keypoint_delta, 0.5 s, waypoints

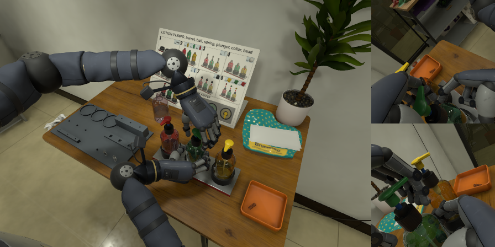R 23 522 377, 46 35 82, 87 0 -49, 53, tips 15 13 124, 23 80 126, 6 81 125, -10 42 56, -22 41 51. L 25 464 379, -1 100 0, -69 0 72, 53, tips 15 -13 124, 21 -81 125, 4 -81 125, -13 -80 121, -28 -83 109. Base. Camera 604, -1 72 69, 100 1 0

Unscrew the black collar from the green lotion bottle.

R500500500513500493488500507t504543487i499478495m500478494r500500500l501499501 L500501500556499498445499501t500488500i500512500m500512500r501512500l500513500 B500500500
